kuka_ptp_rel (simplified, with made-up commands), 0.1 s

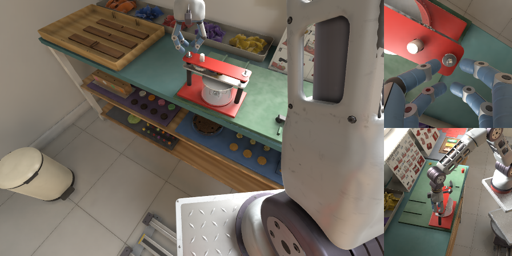R joints -14 30 91 0 58 -71, 873 143 188, 0 0 -100, 9 100 0, 24, tips 19 -16 147, 18 24 147, -18 10 146, -18 -10 146. Torso joints 355. Head -5 56. Camera 301 184 534, 55 -5 -83, -9 -100 0

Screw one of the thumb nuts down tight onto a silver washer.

PTP_REL {A1 0.00, A2 -0.05, A3 0.01, A4 0.00, A5 0.04, A6 0.00}
GRIP(41.1)
SET_thumb({thumb_x 0.0, thumb_y -1.6, thumb_z 0.0})
SET_index({index_x 0.0, index_y 1.3, index_z 0.0})
SET_middle({middle_x 0.0, middle_y 2.1, middle_z 0.5})
SET_ring({ring_x 0.0, ring_y -2.4, ring_z 0.5})
